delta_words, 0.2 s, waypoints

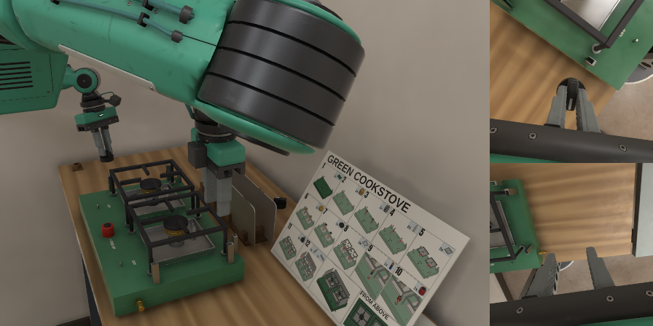R -37 395 686, 0 100 0, 48 0 -88, 40. L -394 552 1242, 20 97 -16, -63 0 -78, 13. Base. Camera 717, 1 42 91, 100 -3 0

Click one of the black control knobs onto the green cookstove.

R right 0 ccw 1 L up 3 near 8 cw 8 close 13 B501500500
